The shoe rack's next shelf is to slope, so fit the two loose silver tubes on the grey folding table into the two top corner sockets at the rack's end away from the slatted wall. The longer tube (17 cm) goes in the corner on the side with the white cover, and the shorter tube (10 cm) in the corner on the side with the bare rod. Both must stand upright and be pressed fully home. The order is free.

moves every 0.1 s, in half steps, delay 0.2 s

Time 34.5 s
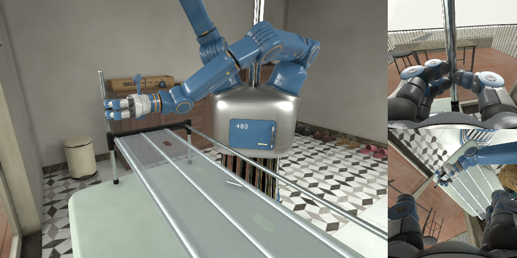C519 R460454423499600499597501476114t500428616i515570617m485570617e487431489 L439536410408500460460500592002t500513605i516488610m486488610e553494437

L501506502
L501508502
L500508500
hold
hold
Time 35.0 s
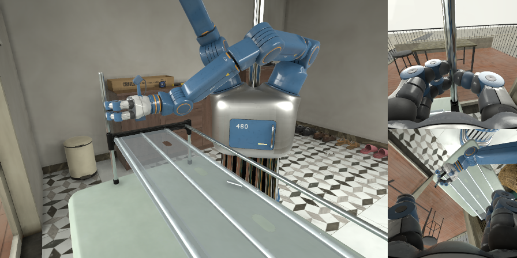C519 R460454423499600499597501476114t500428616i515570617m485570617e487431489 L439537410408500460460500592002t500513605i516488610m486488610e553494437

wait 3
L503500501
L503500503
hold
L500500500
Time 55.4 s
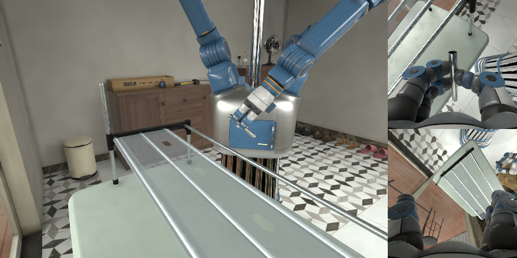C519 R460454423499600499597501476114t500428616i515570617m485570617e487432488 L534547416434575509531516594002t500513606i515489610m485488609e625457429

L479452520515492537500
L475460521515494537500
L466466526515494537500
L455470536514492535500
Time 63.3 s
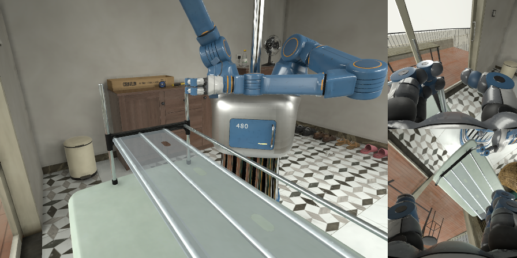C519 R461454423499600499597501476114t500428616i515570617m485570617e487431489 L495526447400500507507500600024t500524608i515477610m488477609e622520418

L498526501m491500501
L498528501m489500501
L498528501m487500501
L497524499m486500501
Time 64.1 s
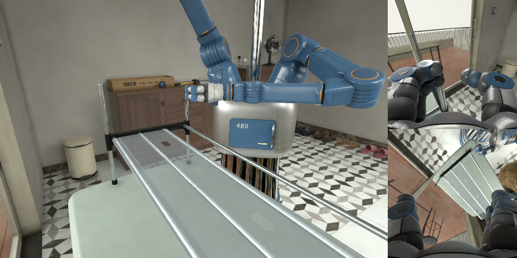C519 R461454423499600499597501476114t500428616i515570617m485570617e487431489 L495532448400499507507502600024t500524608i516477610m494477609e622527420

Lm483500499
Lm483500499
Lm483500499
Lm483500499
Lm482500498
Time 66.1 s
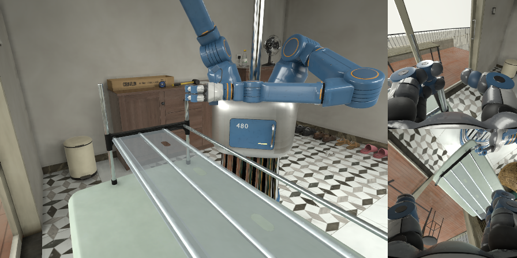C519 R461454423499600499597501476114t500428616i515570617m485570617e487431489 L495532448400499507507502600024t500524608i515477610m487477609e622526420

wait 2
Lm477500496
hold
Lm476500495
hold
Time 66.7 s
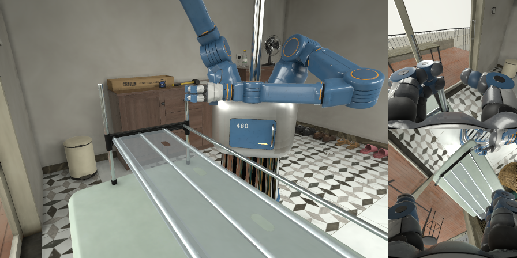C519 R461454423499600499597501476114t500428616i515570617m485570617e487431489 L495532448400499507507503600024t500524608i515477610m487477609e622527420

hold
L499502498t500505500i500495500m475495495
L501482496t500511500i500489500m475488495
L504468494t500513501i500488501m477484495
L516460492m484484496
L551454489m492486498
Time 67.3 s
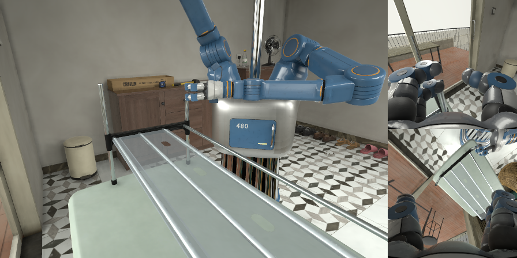C519 R461454423499600499597501476114t500428616i515570617m485570617e487431489 L495529448400500507507502600030t500527608i515474609m477475608e622523419

L582452485i500497500m506496502
L586460492t500501500m511502503
L575470498m513504503
L556476498m510504501
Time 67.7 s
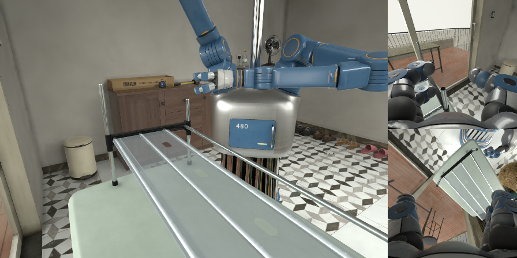C519 R460454423499600499597501476114t500428616i515570617m485570617e487431489 L505520445400500507507500600052t500537609i515466610m471460608e633513419

L541482497
L523490499
L506496500m501501500
hold
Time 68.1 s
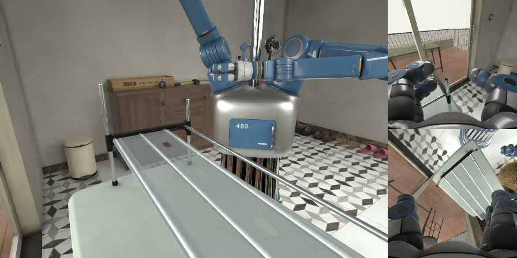C519 R460454423499600499597501476114t500428616i515570617m485570617e487431489 L519514445400500507507500600050t500537609i515465610m483464610e648508425

hold
hold
hold
hold
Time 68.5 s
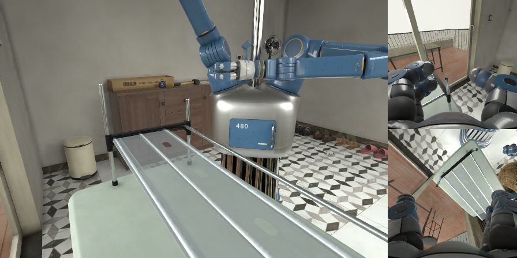C519 R460454423499600499597501476114t500428616i515570617m485570617e487431489 L519514445400500507507500600050t500537609i515465610m484464610e649508425

hold
hold
hold
hold
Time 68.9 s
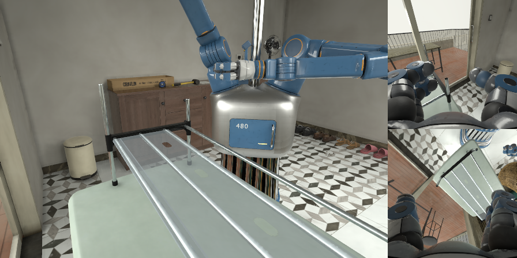C519 R460454423499600499597501476114t500428616i515570617m485570617e487431489 L519514445400500507507500600050t500537609i515465610m484464610e649508425

hold
hold
hold
hold
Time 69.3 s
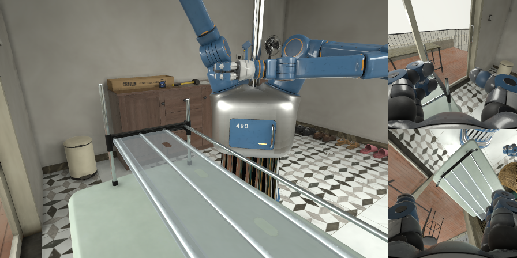C519 R460454423499600499597501476114t500428616i515570617m485570617e487431489 L519514445400500507507500600050t500537609i515465610m484465610e649508425

done
